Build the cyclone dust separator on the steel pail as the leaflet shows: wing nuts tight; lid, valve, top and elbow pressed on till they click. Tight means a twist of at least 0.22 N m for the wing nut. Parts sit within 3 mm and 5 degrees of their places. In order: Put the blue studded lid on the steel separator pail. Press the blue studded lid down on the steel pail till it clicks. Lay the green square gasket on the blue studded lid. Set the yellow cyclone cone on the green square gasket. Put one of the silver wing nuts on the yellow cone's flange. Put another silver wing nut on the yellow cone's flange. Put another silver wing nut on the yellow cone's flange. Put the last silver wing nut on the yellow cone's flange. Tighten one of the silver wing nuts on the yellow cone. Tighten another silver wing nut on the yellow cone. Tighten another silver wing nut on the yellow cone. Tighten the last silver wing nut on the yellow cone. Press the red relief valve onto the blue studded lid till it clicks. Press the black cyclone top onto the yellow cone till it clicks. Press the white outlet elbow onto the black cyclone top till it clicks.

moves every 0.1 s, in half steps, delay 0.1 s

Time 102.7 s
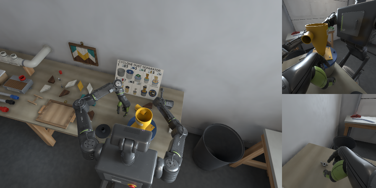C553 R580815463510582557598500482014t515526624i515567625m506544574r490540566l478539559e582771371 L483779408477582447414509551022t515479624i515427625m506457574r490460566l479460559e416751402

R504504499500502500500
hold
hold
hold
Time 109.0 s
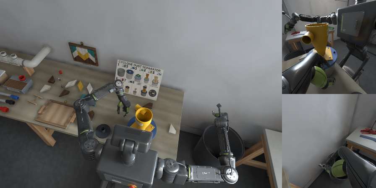C553 R656771411485580557598503522000t515540624i516553625m506545563r490543556l478542551e632745301 L483779408477582447414508551022t515479624i515427625m506457574r490460566l479460559e416751403

hold
R498496497
R498496497
hold
hold
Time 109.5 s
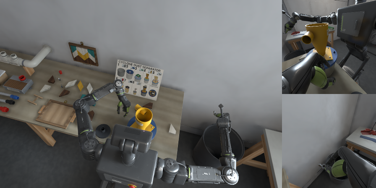C553 R658770410484581557597503523000t515540624i516553625m506545563r490543556l478542551e632744300 L483779408477582447414508551022t515479624i515427625m506457574r490460566l479460559e416751403

hold
hold
R494496499
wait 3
B500501499
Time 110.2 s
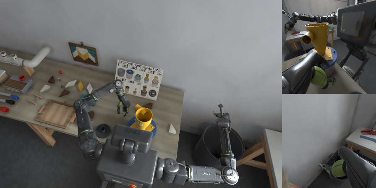C553 R657770410484581557597503522000t515540624i516553625m506545563r490543556l478542551e632744300 L483779408477582447414508551022t515479624i515427625m506457574r490460566l479460559e416751403

B499506498
B497512495
B495518492
B494525488
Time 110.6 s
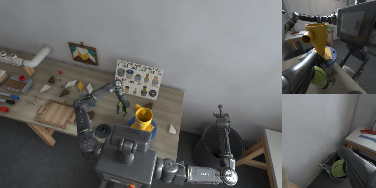C553 R655770408485581557598503521000t515540624i516553625m506545563r490543556l478542551e629744300 L482779408476582447415508551022t515479624i515427625m506457574r490460566l479460559e414751403

B493531486
B492536483
B491541481
B490547479
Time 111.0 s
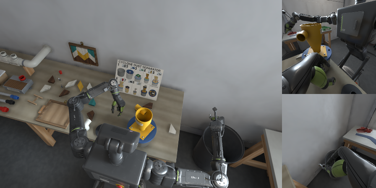C553 R645770401487581558598503517000t515540624i516553625m506545563r490543556l478542551e616744294 L471779409474582449417508555022t515479624i515427625m506457574r490460566l479460559e405751406

Rt506519492 B488552477
B487556475
B487559473
B487562471
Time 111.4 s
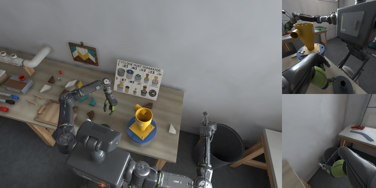C553 R628770391492581559599503510000t516540624i516553625m506545563r490543556l478542551e592744287 L455779411471582451421509561022t515479624i515427625m506457574r490460566l479460559e390751413

B486567469
B486569468
B485571468
B485571468
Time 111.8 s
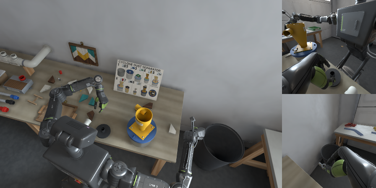C553 R606770380497581559600503501000t517540624i516553625m506545563r490543556l478542551e561744279 L436779416466582454427508568022t515479624i515427625m506457574r490460566l479460559e372751424

B485572468
B485572467
B484572467
Rt503519492i504479490 B485571467
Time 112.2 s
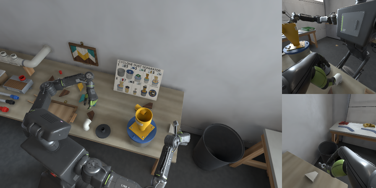C553 R581770370503581559600503491000t517540624i516553625m506545563r490543556l478542551e527744275 L415779423462582457434508575022t515479624i515427625m506457574r490460566l479460559e352751437

B485570468
B486567469
B486565470
B487561472
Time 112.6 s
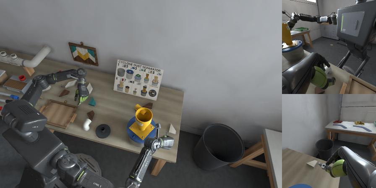C553 R556770363509581559598503481000t516540624i517553625m506545563r490543556l478542551e492744273 L396779431458582461442509581022t515479624i515427625m506457574r490460566l479460559e334751451

B487558474
B488554476
B489549478
B490544480
